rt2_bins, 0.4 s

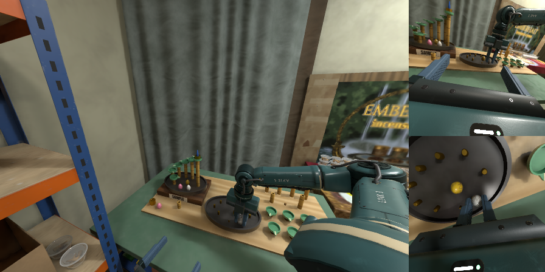R 339 -422 45, 0 0 -100, -94 -35 0, 21. L 344 -157 111, 33 -94 7, -94 -34 0, 110. Base. Head -38 18. Camera 103 -57 529, 75 -58 -31, -61 -79 0

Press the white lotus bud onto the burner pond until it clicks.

0 128 127 125 128 128 128 228 128 128 128 128 128 128 0 128 128 128 128 128
